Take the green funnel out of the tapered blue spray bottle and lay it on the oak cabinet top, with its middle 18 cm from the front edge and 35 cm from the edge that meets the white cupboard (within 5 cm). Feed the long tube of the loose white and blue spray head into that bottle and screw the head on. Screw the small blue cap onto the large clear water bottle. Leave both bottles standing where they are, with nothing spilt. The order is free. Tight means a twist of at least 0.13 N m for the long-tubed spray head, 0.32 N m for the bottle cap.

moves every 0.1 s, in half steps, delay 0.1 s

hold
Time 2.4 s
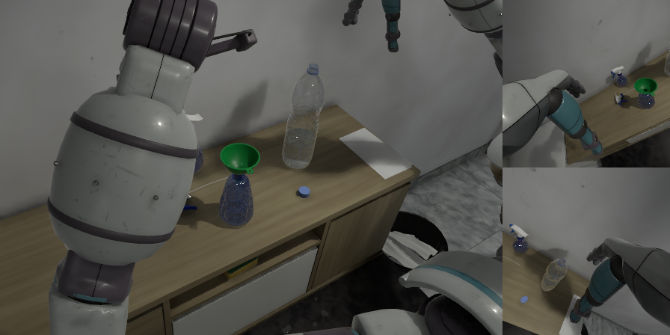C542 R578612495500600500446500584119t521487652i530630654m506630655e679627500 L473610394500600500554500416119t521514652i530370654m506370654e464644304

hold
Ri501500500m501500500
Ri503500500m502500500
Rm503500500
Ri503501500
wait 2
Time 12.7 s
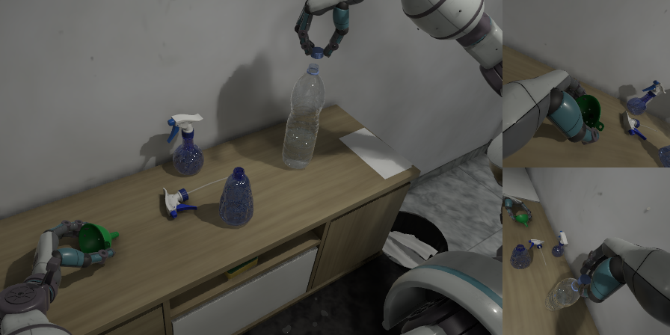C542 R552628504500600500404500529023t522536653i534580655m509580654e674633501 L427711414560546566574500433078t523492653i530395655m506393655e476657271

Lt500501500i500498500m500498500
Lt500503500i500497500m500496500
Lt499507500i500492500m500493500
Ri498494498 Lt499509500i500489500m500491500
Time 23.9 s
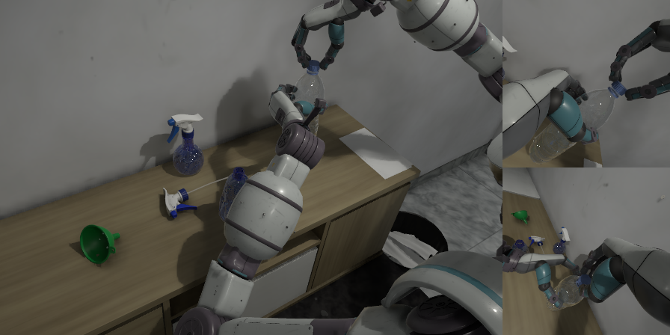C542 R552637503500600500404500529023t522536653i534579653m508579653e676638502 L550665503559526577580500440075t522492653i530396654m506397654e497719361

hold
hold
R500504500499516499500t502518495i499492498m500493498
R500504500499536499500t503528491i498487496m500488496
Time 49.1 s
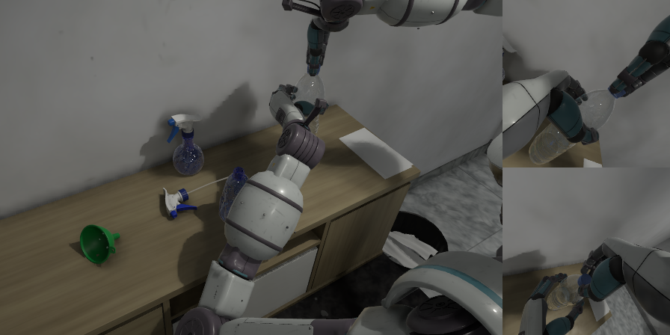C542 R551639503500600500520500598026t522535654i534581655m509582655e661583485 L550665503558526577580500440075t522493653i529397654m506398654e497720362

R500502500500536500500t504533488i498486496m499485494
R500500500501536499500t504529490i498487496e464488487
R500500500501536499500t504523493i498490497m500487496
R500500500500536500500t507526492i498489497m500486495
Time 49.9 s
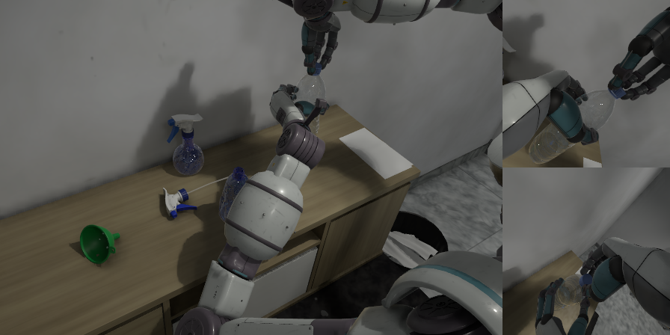C542 R551639503499600500564500577021t514538652i534577654m509582654e647582481 L550665503559526576579500439075t522493653i529397654m506398655e497719361

R501500499t515531489
hold
Rt516531489
R500500500500508500500
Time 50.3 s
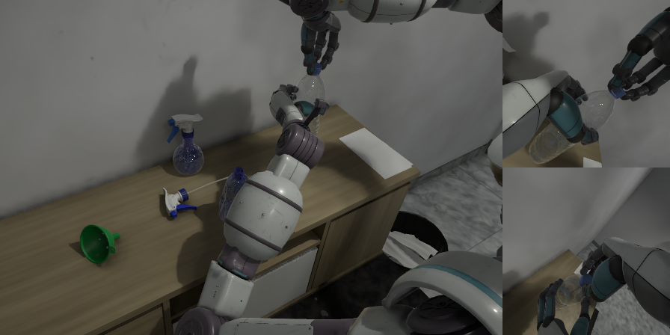C542 R551639503499600500566500575021t514538652i534577654m509582654e647582481 L550665502559526576579500438075t521493653i529397654m506398655e497719361

R501500499500512500500t517531489
R501500499499510499500
Rt518532488
hold
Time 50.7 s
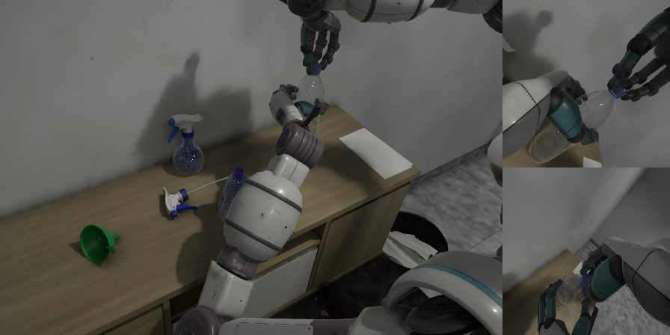C542 R551639503500600500570500572021t515538652i534577654m510582654e645582481 L550665502560526576579500438075t521493653i529397654m506398655e497719361

Rt519532488
hold
Rt520532488i497488496m498481492
hold
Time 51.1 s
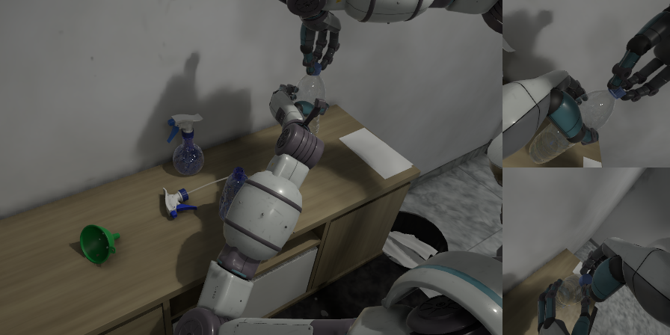C542 R551639503500600500570500572021t515538652i534577654m510582654e645582481 L550665502560526576579500438075t521493653i529397654m506398655e496719361

R500500500500508500500
R501500501500512500500t519532487
hold
R501500501500508500500t520532487
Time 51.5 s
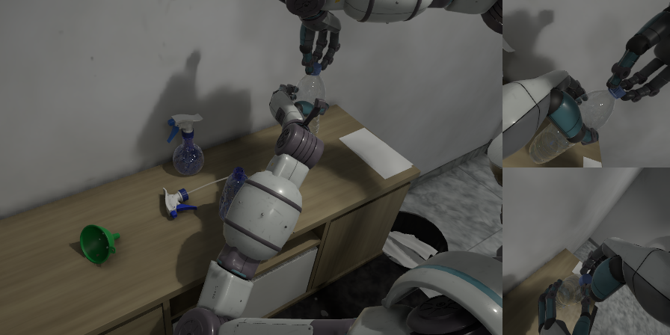C542 R551639503500600500572500570021t517538653i534577654m509582654e645582481 L550665502560526576579500438075t521493653i529397654m506398655e496719361

hold
R500500500
hold
hold
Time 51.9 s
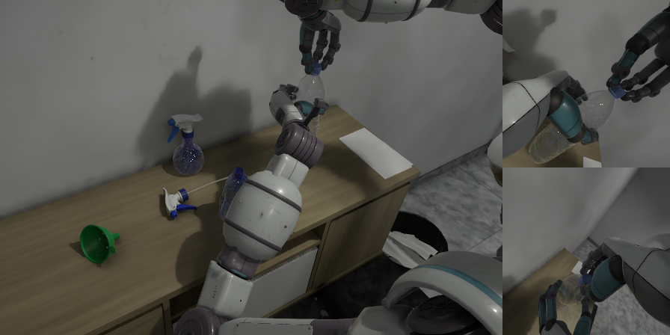C542 R551639503500600501573500569021t518538653i535578654m509582654e644582481 L550665503560526576578500438075t521493653i529397654m506398655e496719361

R500500500499508501500
R500500500499510501500e495494494
R500500500500510500500
hold
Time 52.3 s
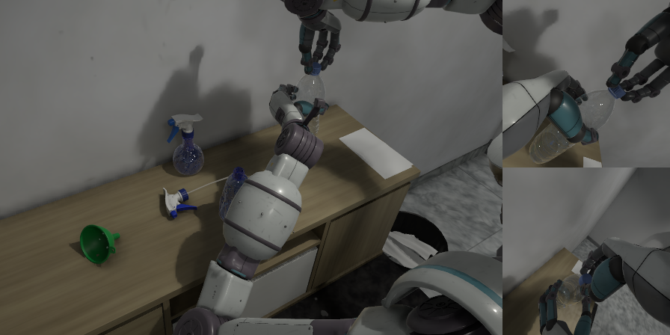C542 R550639503499600500574500567021t518538652i535578654m509582654e644582480 L550665503560526576578500438075t521493653i529397655m506398655e496719361

hold
Rt501523491m499481492
Rt487511497i499493498m500488496
Rt487510497
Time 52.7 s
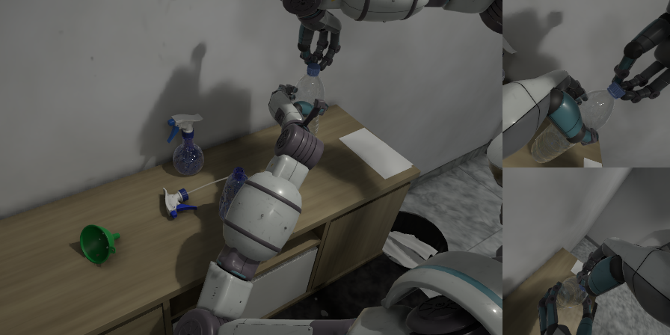C542 R551639504500600501576500565000t539558646i532571652m508575652e643581480 L549665502559525576579500439075t521493653i529398654m506398654e496719361

Rt491510497
R496498498t490497501i500501500m500499498
R494496500t489472507i501516502m500515501
R493494501t487463507i501523503m500526502
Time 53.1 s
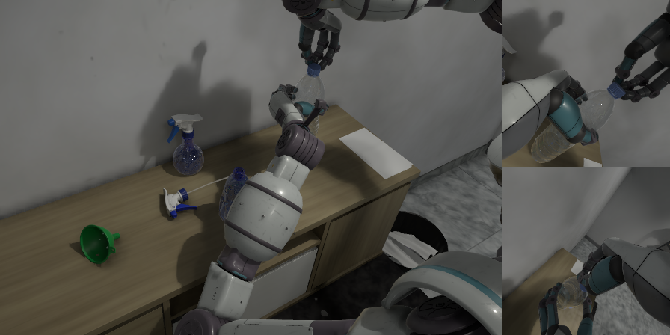C542 R551639504500600501576500565000t537558647i532572653m509575653e643581480 L549665502559525577579500439075t521494653i529398654m506398654e497720361

R491490503t486464506i501528502m500525502
R494490503t486460500
R496486504t494482499e499490493
R499482501t499493499e500484489
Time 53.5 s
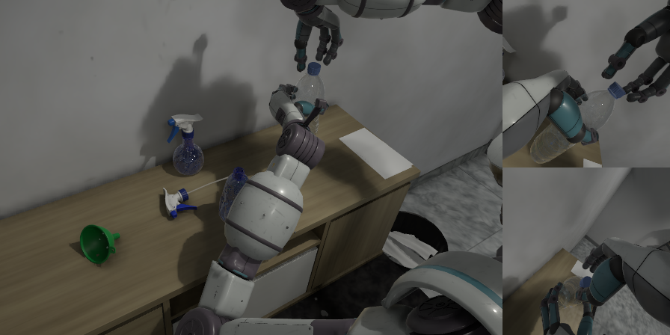C542 R549637505500600500576500565069t521513654i533602655m509602655e642580479 L550665503559525577580500439075t522493653i529398654m506398654e497720362

R501476499500498500500t502502500i500502499m500502500e503480489 Le494494497
R504470496500486500500t501498501i500505500m500506500
R504464496500474500500t501493501i500508500m500509500
R506460495500468500500t500490500i500511500m500511500
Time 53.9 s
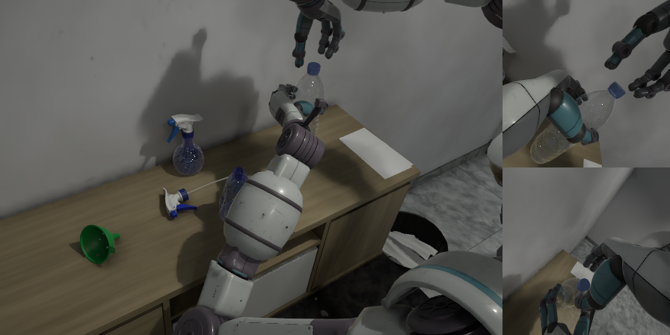C542 R549633504500600500574500568074t521510653i534605655m509605655e643577477 L549665503558526577580500440075t522493653i529398654m506398654e496719361

R505462493500468500500t500490500i500511500m500511500
R503476494500480500500t500489500i500511500m500511500
R501492499500492500500t500489500i500510500m500511500
Rt500489499i500510499m500511500
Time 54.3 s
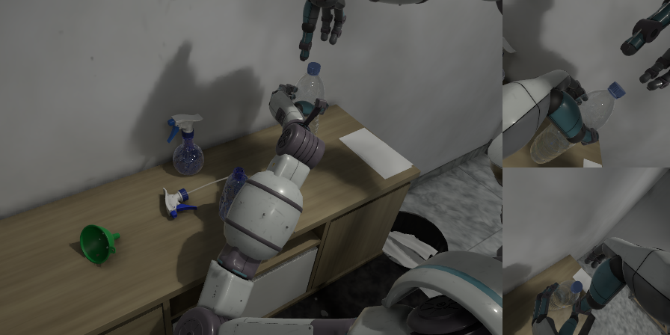C542 R551625503500600500559500581101t521498654i534619655m509619655e649574477 L550665503558526577580500440075t522493653i529398654m506398654e496719361

Rt500492499i500507499m500508500
Ri500504499
hold
R500500500
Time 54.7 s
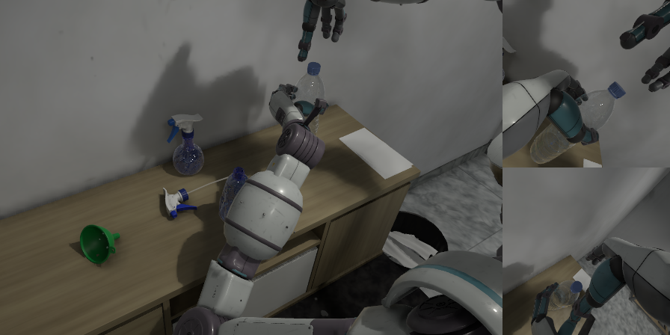C542 R551626503500600500558500582119t521487652i534630654m509630655e649574477 L550665503558526577580500440075t522493653i529398654m506398654e496719361

Ri499501500m500499500
Ri496502499m499479498
Ri492502499m498446483
Ri491501499m499431453
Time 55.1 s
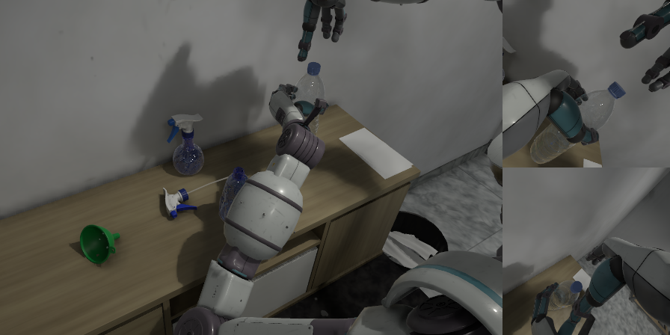C542 R551626503500600500558500582119t521486652i532629654m509625655e649574477 L550665503558526577580500440075t522493653i529398654m506398654e496719361

Ri492500499m500449444
Rm502478456
hold
hold
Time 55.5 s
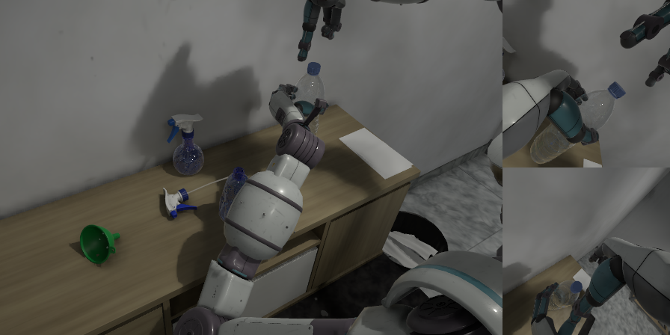C542 R551625503500600500558500581086t521486652i522629653m508555599e649574477 L550665503558526577580500440075t522493653i529398654m506398654e496719361

hold
hold
hold
hold
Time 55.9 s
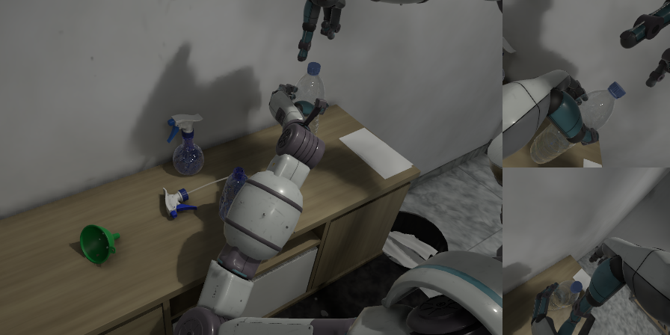C542 R551625503500600500558500582086t521486652i522630653m509555593e649574477 L550665503558526577580500440075t522493653i529398654m506398654e496719361

hold
hold
hold
hold
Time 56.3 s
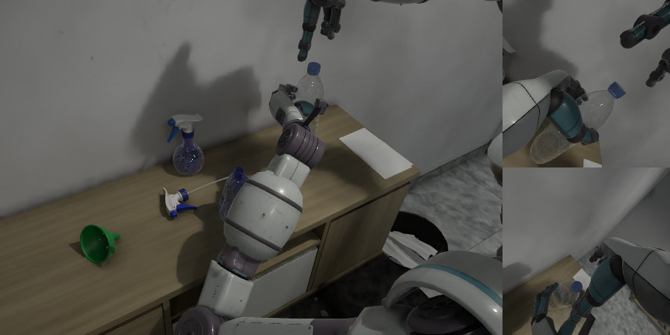C542 R551625503500600500558500582086t521486652i522630653m509555593e649574477 L550665503558526577580500440075t522493653i529398654m506398654e496719361

hold
hold
hold
hold
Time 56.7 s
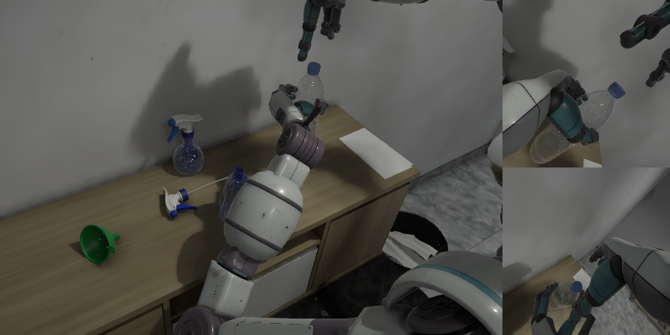C542 R551626503500600500558500582086t521486652i522630653m509555593e649574477 L550665503558526577580500440075t522493653i529398654m506398654e496719361

hold
hold
hold
hold
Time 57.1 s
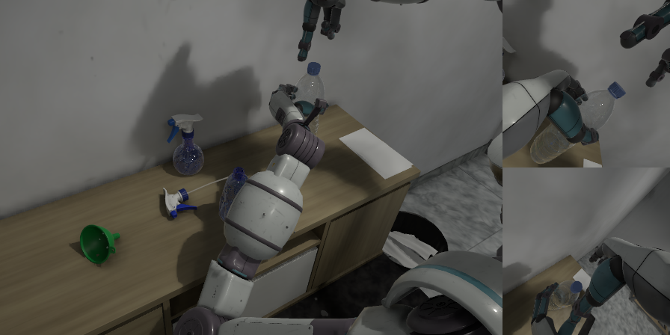C542 R551625503500600500558500582086t521486652i522630653m509555593e649574477 L550665503558526577580500440075t522493653i529398654m506398654e496719361

hold
hold
hold
hold
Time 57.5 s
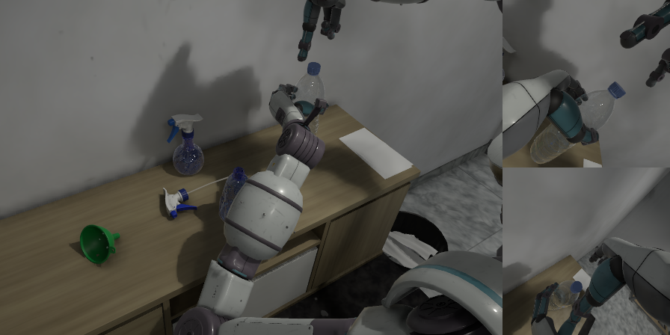C542 R551625503500600500558500582086t521486652i522630653m509555593e649574477 L550665503558526577580500440075t522493653i529398654m506398654e496719361

hold
hold
hold
hold
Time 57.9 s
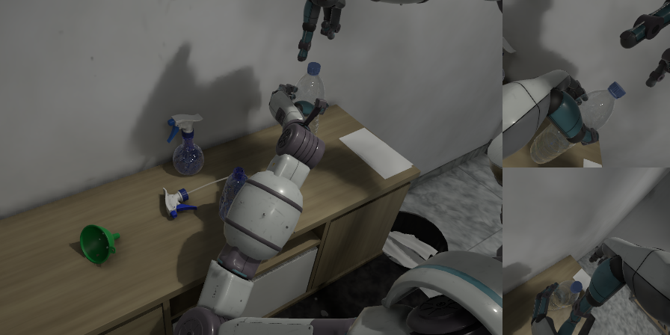C542 R551625503500600500558500582086t521486652i522630653m509555593e649574477 L550665503558526577580500440075t522493653i529398654m506398654e496719361

Rt500502500i499491502 Lt502473499i500515499m499508499
Rt500505501i499488502 Lt501491500i500505500m500503500
Rt500508501 Lt500501500i500499500m501500500
Rt500509501i500493500 Lm501500500
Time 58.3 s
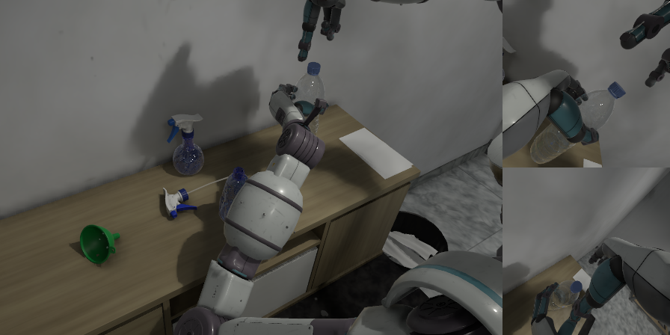C542 R551626503500600500558500582079t521489652i521622654m509555593e649574477 L550665503558526577580500440076t522494653i530397655m506397655e496719361

Ri500495500 Lt499500500m500500499
Rt500506500 Lt500499500i499500500m499500500
Rt500505500 Lt499501500i499498500m499498500
Rt500502500 Lt499504500i500492500m500492500
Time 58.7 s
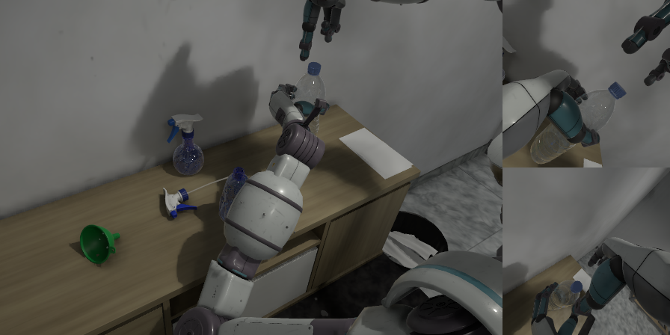C542 R551625503500600500558500582066t521498653i521614654m509555593e649574477 L550665503558526577580500440082t522497653i530394654m506395655e496719361

Rt500505501i501494501m500500499 Lt499507500i500488500m500487499
Rt500502500i500499500m499500500 Lt500508500i501485499m500485499
Rt500504500i501496500m500500499 Lt500508500i500488499m500488499
Rt500508500i500493500m500500496 Lt500509499i500492500m500491500
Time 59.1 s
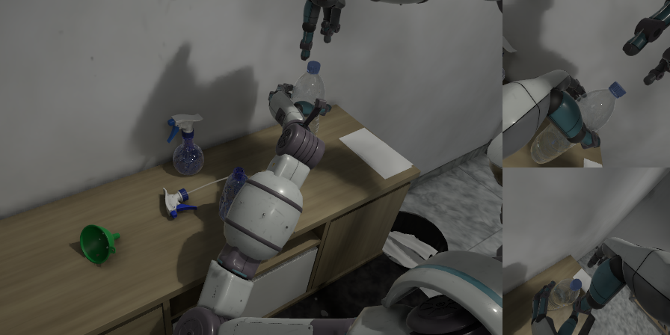C542 R551626503500600500558500582059t521503654i521611655m509555593e649574477 L550665503558526577580500440101t521504653i529382654m506383654e496719361

Rt500499500i500502500m500500501 Lt500508499m500491501
Rm500500501 Li500498500
Li500496499m500496500
hold
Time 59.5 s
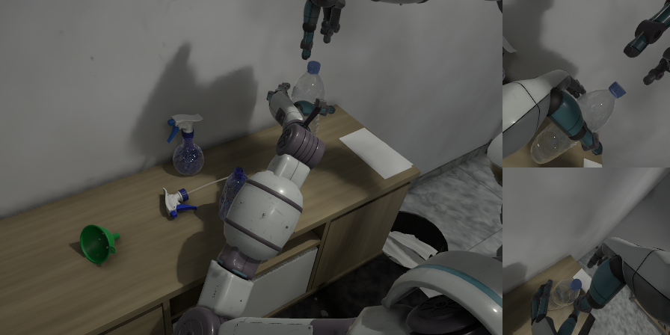C542 R551626503500600500558500582058t521505654i521611655m508554592e649574477 L550665503558526577580500440119t521514652i530374654m506371655e496719361

hold
hold
hold
hold
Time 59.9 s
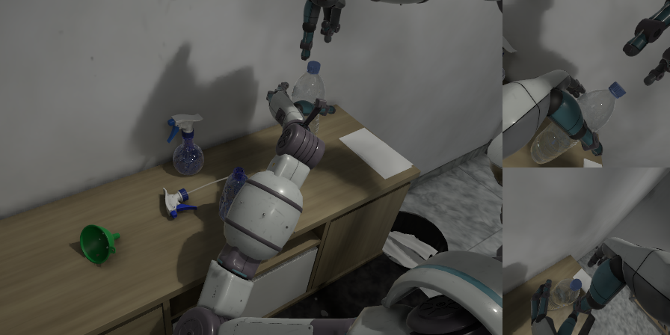C542 R551626503500600500558500582060t521503654i521613655m509555593e649574477 L550665503558526577580500440119t521514652i530370653m506370654e496719361

hold
hold
hold
hold
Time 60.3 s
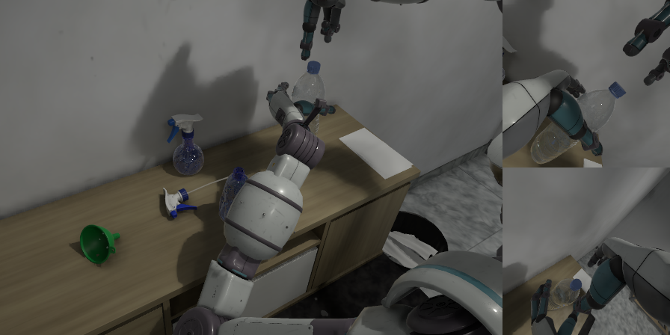C542 R551626503500600500558500582061t521503654i521613655m509555593e649574477 L550665503558526577580500440119t521514652i530370653m506370654e496719361

L497498497
L481484474
R494500497500498500500t500501500i500499500 L462470448
R467500482500486494500t500504500i500496500 L450462432e453470437
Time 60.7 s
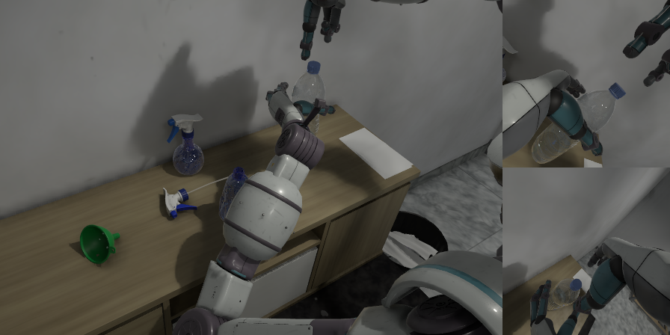C542 R551626503500600500558500582061t521503654i521613655m509555593e649574477 L548664501558526577580500440119t521514652i530370653m506370654e495718360

R438500465500472492500t500507500i500492500 L449464430e450464429
R421506456500464489500t500510500i500490500 L448474423500500500500e454466418
R418512456500462489500t500510500i500489500 L449486413499498501500e460470401
R420528455500466489500t500510500i500489500 L453496405e465472385
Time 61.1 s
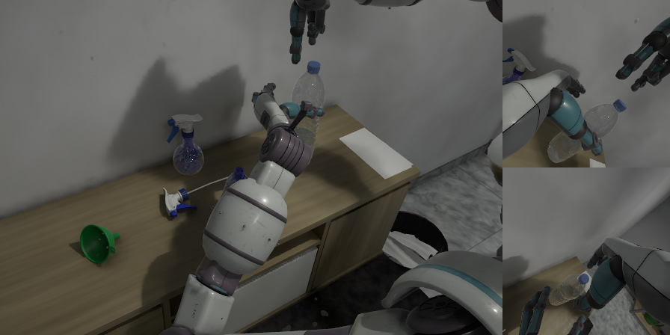C542 R540626498505600500544497590051t521509654i521605655m509555593e640574474 L538657486558526577580500440119t521514652i530370653m506370654e486712345

R421538453500468489500t500509500i501489500 L453498402499498501500e468464374
R422554455499470490500t500509500i501490500 L450500399499498501500e471454363
R422560455500472492500t500509500i500495500 L447500399497498500500e477442355
R421566456502472493500t500500499i500497500 L450506402497498500500e486434347
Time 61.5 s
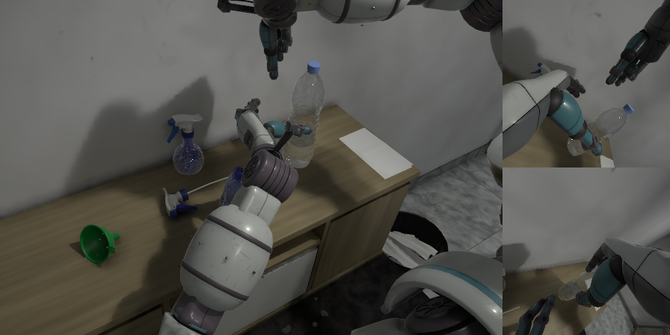C542 R524633488514599502520495598032t521521654i522592655m509555593e626577470 L528656466556527578581500442119t521514652i530370653m506370654e479705319

R422564455502472493500t501510498i502486498m500500498 L455514408499498501500e497426347
R434556461500476494500t500501500i500498500m500500501 L465522426499498501500e503432371
R446546468499482496500t500503500m500500501 L472526447e507436398
R453540476499484496500 L475526458e506428410
